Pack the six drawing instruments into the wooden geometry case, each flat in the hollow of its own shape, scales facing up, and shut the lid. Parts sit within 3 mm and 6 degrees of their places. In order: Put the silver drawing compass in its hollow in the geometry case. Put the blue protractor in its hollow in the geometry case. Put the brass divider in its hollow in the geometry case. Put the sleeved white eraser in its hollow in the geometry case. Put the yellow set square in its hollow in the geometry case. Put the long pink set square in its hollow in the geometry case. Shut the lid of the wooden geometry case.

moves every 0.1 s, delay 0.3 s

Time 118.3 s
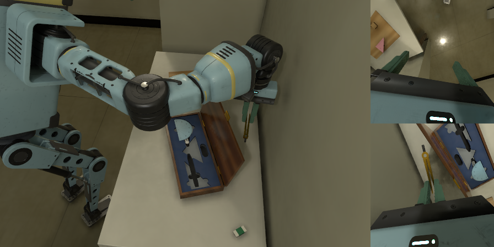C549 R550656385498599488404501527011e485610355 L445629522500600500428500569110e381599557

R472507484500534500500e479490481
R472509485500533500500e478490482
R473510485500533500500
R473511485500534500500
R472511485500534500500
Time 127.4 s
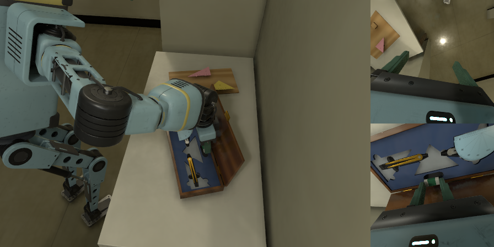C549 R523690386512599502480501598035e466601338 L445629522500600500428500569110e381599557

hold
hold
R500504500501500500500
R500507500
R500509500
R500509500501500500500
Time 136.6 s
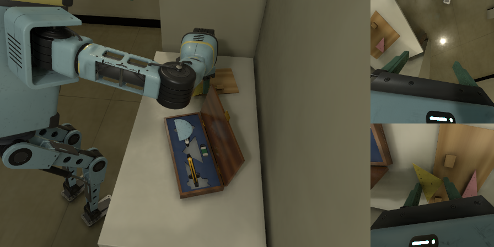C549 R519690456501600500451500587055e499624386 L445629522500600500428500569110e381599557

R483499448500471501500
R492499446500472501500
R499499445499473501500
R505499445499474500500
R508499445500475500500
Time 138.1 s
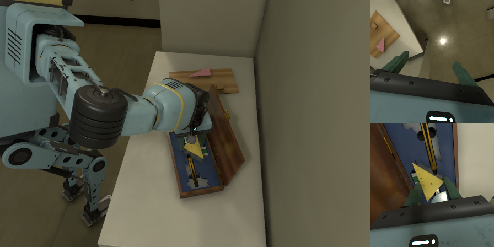C549 R511691387501600501402501481055e465601337 L445629522500600500428500569110e381599557

R499503501
R498507501500499501500
R498509501
R499509500
R500505500
hold
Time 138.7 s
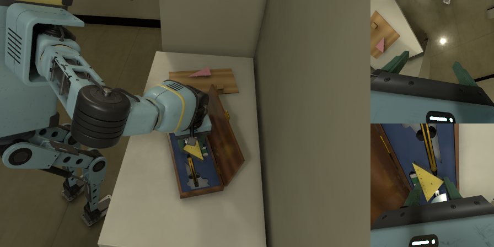C549 R511693387500600501402500479055e466601337 L445629522500600500428500569110e381599557

hold
R500500500500500500515
R500500500500500500503
hold
hold
hold
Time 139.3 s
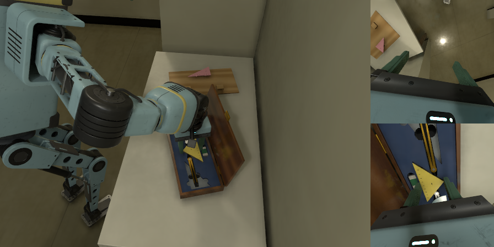C549 R511695387500600500402500479056e467601338 L445629522500600500428500569110e381599557

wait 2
R500494500
R499488503501501500500
R494489517501505500500
R489493532501510500504
R485497543501513500500
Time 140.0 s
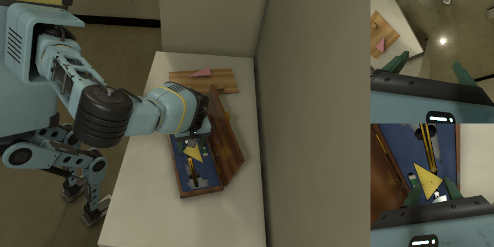C549 R511694387500600500402500479058e466601338 L445629522500600500428500569110e381599557

R483499549502514500500
R483499552502515500500
R485499552502516500500
R491499553502517499500
R498499554502517499500
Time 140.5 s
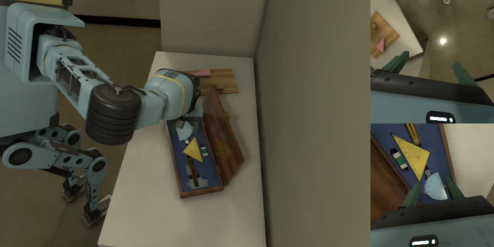C549 R504691405500600503400500498062e472604342 L445629522500600500428500569110e381599557

R505499555502517499500
R511499553502517499500
R516499551502516499500e524516541
R519499550502516499500e522511544
R524499549502516499500
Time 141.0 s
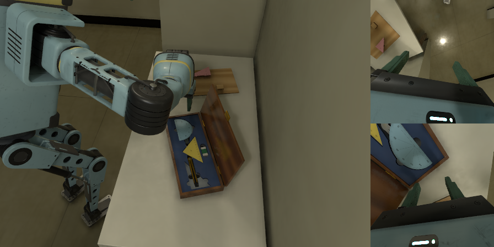C549 R501690434502600506404501529062e487615358 L445629521500600500428500569110e381599557

R526499547502515499504
R527500547502515498500
R528499547502515498500
R528499546502515498500
R528499545502515498500e504504547
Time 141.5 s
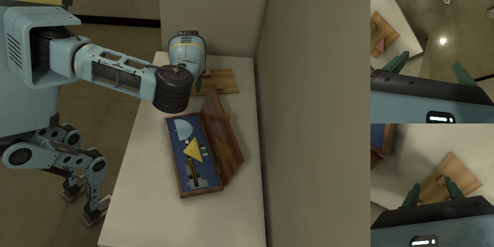C549 R512690460505600508417500556066e498622382 L445629522500600500428500569110e381599557

R525500541501514498500e501502544
R522501535501512498503e499502540
R515506522501507498500
R507509509501503499500
R503507502500501499495
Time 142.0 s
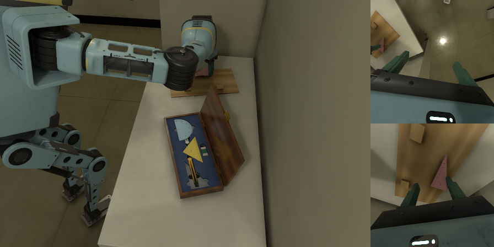C549 R527689485510599508436500577066e501626407 L445629522500600500428500569110e381599557

hold
R500501500
hold
hold
hold
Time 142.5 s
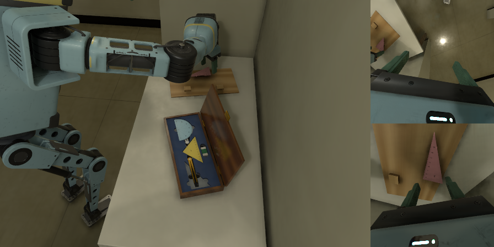C549 R531692492512599508442500581064e500628415 L445629521500600500428500569110e381599557

R499504500500500501496
R499509500
R499511500
R500510500
R500505500
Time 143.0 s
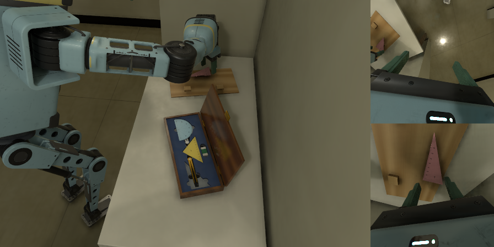C549 R531693492511599508442500581060e500628415 L445629521500600500428500569110e381599557

R499502500
hold
R500500500500499500485
hold
hold
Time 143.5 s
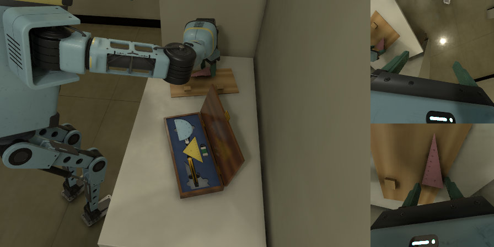C549 R531697491511599508442500581060e500630416 L445629522500600500428500569110e381599557

hold
hold
R500500500500500500495
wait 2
R500493500
R499487497500501500500
R493486484501506500500
R486489468500510500500
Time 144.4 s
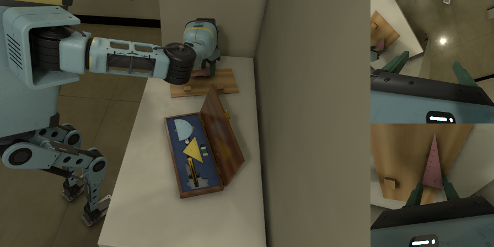C549 R531697491511599508441500581049e500630416 L445629522500600500428500569110e381599557

R480493457500513500500
R477497451500515501500e498493450
R476499448500517501500e495491449
R476499449500517501500e492490452
R476500449500516501500e489490453
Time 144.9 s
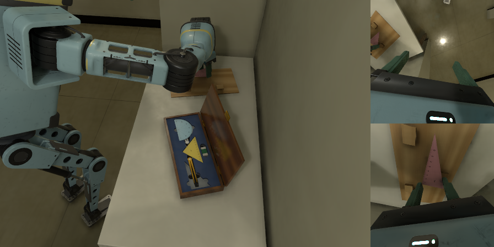C549 R525691480513599507452500588049e501627402 L445629521500600500428500569110e381599557

R475500448500516501500e486488453
R476499448499516501500
R478499447499517500500
R481500446500517500500
R484500444500517501500
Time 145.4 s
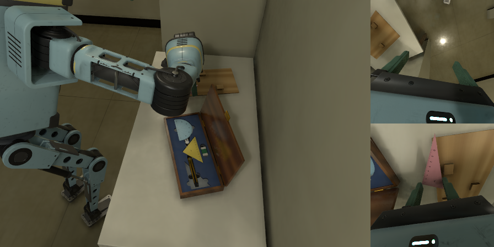C549 R512690452514599504481499598049e496621375 L445629522500600500428500569110e381600557

R489499443500517501500
R493498443500517501500
R498498443499517500500
R503499443499517500500e464478470
R507499444500517501500
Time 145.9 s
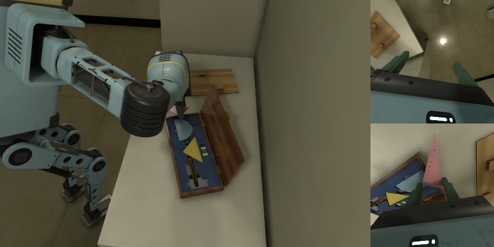C549 R502690422514599499513499599049e482611351 L445629521500600500428500569110e381599557

R511499445500517500500
R514499444499517500500
R516499444499516500500e476489488
R516499446499516500500e479493490
R516499447500516500500
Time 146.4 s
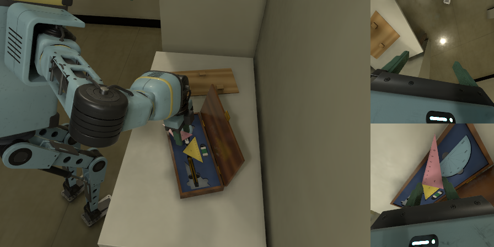C549 R505689391512599495544499590049e463599336 L445629521500600500428500569110e381599557

R514499450500514500500
R512500456499513500500
R508505472499509500500
R504509487
R502507496500501500500
